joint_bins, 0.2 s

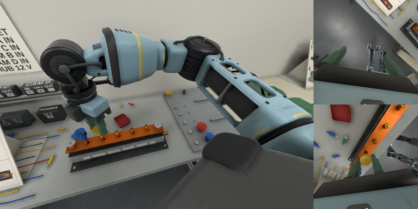R joints 130 24 -88 98 -79 94 -37, 488 -69 143, -1 1 -100, -93 -37 0, 32. L joints 149 58 -82 112 119 -114 61, 399 290 291, 0 0 -100, 0 -100 0, 110. Torso joints 379. Base. Head -40 40. Camera 190 -55 441, 59 -49 -64, -64 -77 0

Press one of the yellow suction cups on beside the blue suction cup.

126 129 127 129 126 126 128 54 128 128 128 128 128 128 128 255 128 128 128 128 128 128
